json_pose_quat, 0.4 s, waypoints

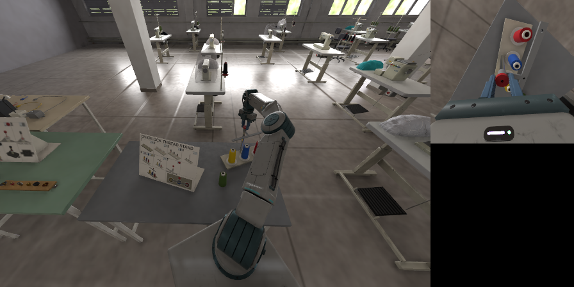R 595 -422 271, 0 0 -100, -98 -20 0, 28. Base. Head -27 44. Camera -3 112 867, 64 -33 -70, -46 -89 0
{"arm": {"position": [0.595, -0.422, 0.271], "rotation": [0.001, 0.776, -0.631, 0.001], "gripper": 0.028}, "base": [0.000, 0.000, 0.000], "head": [-0.473, 0.770]}

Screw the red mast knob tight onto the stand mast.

{"arm": {"position": [0.594, -0.422, 0.271], "rotation": [0.000, 0.420, -0.908, 0.000], "gripper": 0.001}, "base": [0.000, 0.000, -0.001], "head": [-0.472, 0.770]}
